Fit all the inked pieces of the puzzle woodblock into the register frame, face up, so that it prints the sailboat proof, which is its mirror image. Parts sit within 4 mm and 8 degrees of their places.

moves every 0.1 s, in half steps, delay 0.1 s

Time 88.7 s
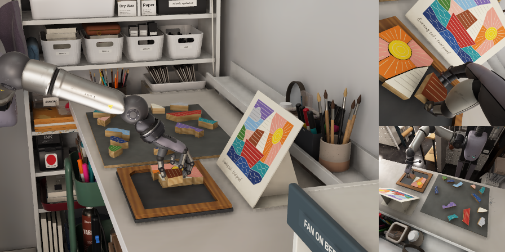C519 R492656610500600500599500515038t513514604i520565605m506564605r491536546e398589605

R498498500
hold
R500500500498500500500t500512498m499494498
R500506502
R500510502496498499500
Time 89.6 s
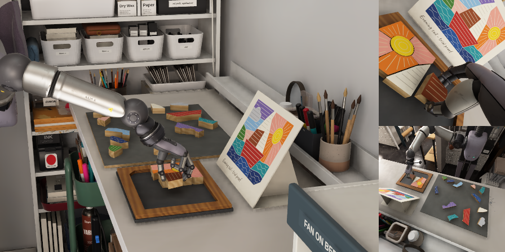C519 R492659610501600498599500517038t512513604i520564605m505563605r491536546e399590605

R498516502e501516494
R498516502
R498516502
R498514502
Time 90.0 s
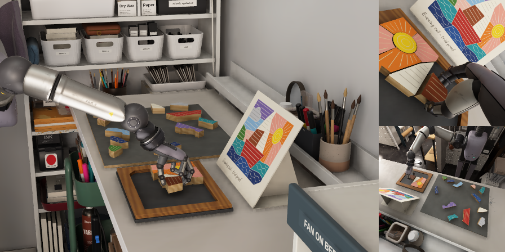C519 R492662610500600499599500517038t512513604i520564605m505563605r491536546e399591604

R499508504
R499504504
R499502504
hold
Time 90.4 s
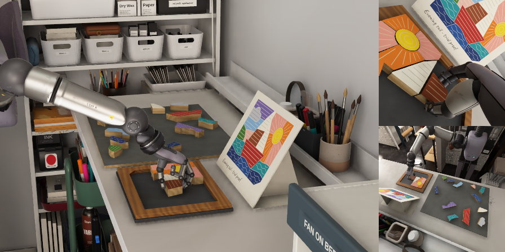C519 R492664610500600499599500517038t512513604i520564605m505563605r491536546e400592604

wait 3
Rt501509499i500495499m500496499
Rt500503500i500498500m500499500
Rt500499500i500501500m500501500
Rt500498500i500502500m500502500
Rt500497500i500503500m500503500
Rt500496500i500504500m500504500
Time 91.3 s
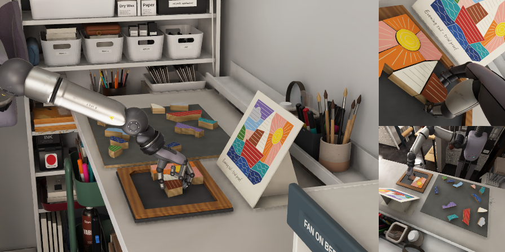C519 R492664610500600499599500517041t512511605i520566605m505565605r491536546e400592604

Rt500497500i500504500m500504500r500499501
Rm500503500r500499504
Rr501498505
Rt501500500r501498505
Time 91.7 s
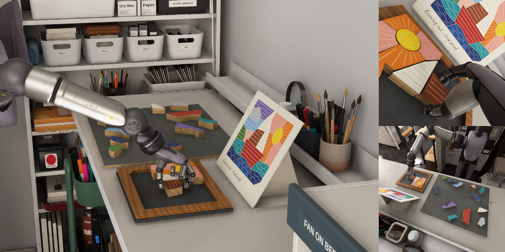C519 R492664610500600499599500517049t512508605i520570605m505569605r491535548e400592604

Rr500499505
hold
hold
R498482502m500501500r500500501
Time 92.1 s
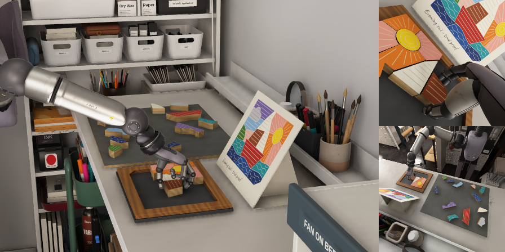C519 R492664610500600499599500517049t513508605i520570605m505570605r491533554e400592604

R498468502
R499456504500498498500
R495456507502492498500
R492468513504480497500
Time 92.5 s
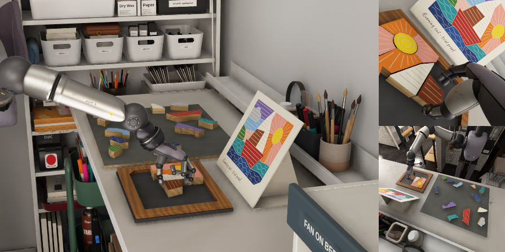C519 R492660610501600499599500517050t513508605i520570605m505571605r491533555e399591604

R487482522507468495500e483520482
R482492531511452490500e490510489
R477496540514438486500e495506495
R476496546516430482500e495514493
